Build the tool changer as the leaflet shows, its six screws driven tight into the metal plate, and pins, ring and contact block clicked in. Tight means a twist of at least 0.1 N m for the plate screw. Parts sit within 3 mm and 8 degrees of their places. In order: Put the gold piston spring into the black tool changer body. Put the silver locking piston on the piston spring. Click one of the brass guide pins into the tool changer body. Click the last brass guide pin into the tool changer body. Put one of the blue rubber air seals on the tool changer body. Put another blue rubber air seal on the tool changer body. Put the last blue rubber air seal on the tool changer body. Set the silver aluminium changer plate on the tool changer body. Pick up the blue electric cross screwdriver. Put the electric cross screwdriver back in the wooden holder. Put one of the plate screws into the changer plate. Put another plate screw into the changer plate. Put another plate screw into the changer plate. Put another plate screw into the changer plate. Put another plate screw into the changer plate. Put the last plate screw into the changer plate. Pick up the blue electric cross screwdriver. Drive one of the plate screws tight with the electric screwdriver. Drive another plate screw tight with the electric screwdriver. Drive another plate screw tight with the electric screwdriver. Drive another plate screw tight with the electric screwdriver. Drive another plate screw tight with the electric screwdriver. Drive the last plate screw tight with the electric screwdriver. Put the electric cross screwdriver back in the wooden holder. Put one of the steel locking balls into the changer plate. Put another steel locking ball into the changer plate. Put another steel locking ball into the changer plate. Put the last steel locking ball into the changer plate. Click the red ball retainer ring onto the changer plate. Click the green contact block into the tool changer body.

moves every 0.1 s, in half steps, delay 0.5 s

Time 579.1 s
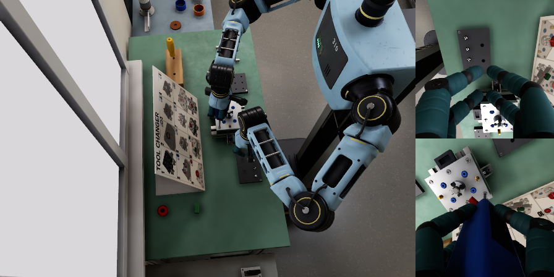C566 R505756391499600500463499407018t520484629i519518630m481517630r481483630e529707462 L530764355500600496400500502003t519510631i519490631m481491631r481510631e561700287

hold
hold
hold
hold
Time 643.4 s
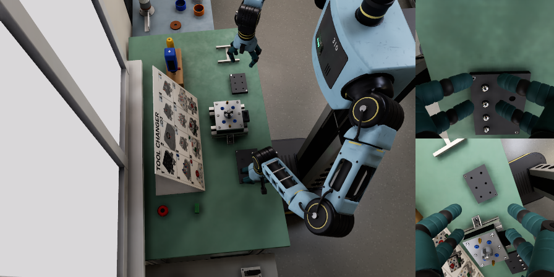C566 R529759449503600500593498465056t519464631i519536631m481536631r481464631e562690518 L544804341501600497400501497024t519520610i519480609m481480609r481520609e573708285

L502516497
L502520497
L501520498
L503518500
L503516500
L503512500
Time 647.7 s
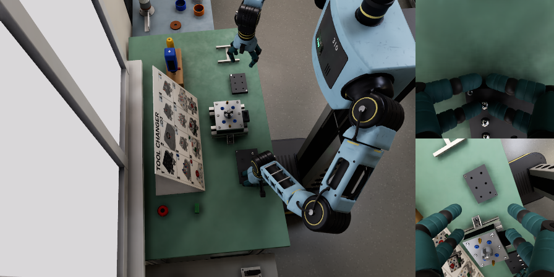C566 R529759449503600500593498465056t519464631i519536631m481536631r481464631e562690518 L544812340501600497400501497000t519507609i519491609m481490610r481511609e573712288

Lt500498499i500502498
hold
Lr500497499
hold
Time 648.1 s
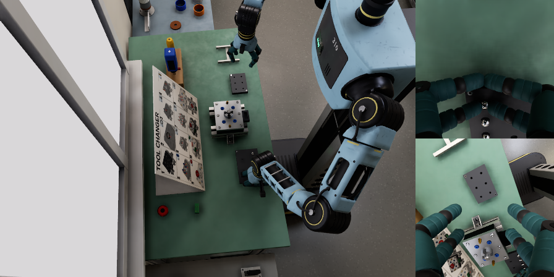C566 R529759449503600500593498465056t519464631i519536631m481536631r481464631e562690518 L544812340501600497400501497000t519506609i519493609m481490609r481510609e573712288

Lt500498499i500503498m500504498r500496498
hold
hold
L503502500
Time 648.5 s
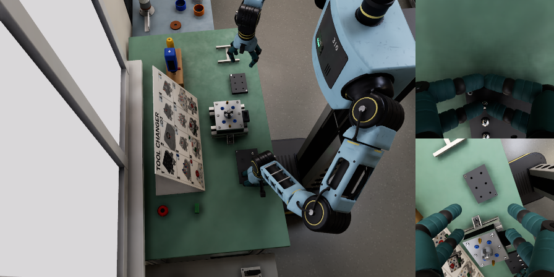C566 R529759449503600500593498465056t519464631i519536631m481536631r481464631e562690518 L544812340501600497400501497000t519505608i519493609m481491609r481510609e573712288

hold
hold
hold
L503500500
L503498500
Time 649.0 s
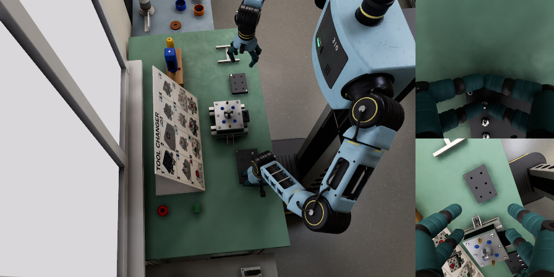C566 R529759449503600500593498465056t519464631i519536631m481536631r481464631e562690518 L544812340501600497400501497000t519505608i519493609m481491609r481509609e573712288

L503492500
L502488501
L502486501m500504497r500496497
L502488501i500504498r500496498
Lt500498499m500502499
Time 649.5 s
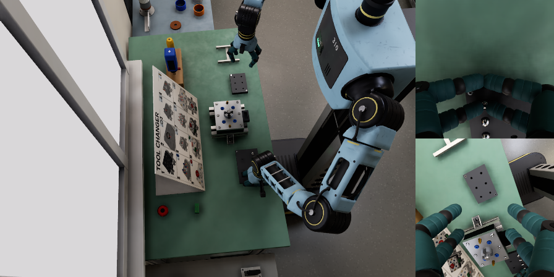C566 R529759449503600500593498465056t519464631i519536631m481536631r481464631e562690518 L544812340501600497400501497000t519505608i519493609m481491609r481509609e573711288

L502494501m500502499
Lr500498499
hold
hold
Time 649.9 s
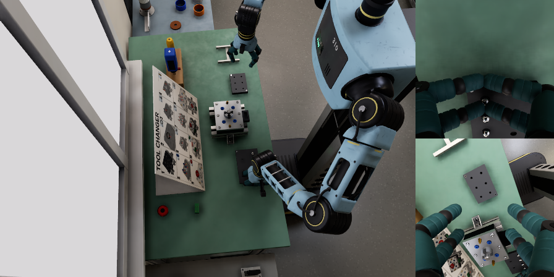C566 R529759449503600500593498465056t519464631i519536631m481536631r481464631e562690518 L544810340501600497400501498000t519505608i519493609m481494608r481507608e573711287

hold
L501500498t500501500i500500499m500499500r500501500
Lt500508500i500494500m500493501r500507501
Lt500512500i500490500m500489501r500510501
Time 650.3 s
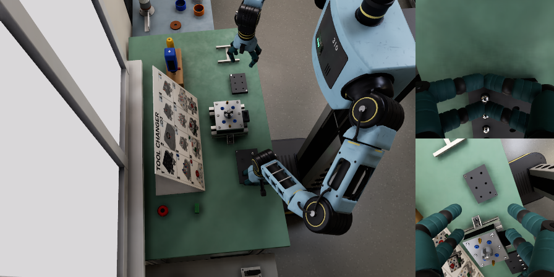C566 R529759449503600500593498465056t519464631i519536631m481536631r481464631e562690518 L544809340501600497400501497000t519505609i519493609m481494608r481507608e573710287

Lr500510501
hold
Li500497500r500503500
hold
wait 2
